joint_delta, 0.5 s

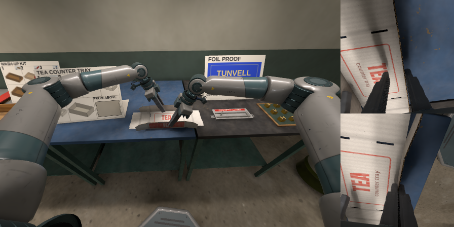R joints 92 25 -95 104 -80 62 -21, 553 44 40, -7 42 -91, -99 -15 1, 1. L joints 89 36 -89 92 -81 69 -28, 671 106 46, 6 -40 -92, 99 14 0, 32. Torso joints 627. Base. Head 6 43. Camera 140 9 507, 72 7 -69, 10 -100 0

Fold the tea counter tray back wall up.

R496498499484495497492499 L483511500529485476514499 T503 B500500500
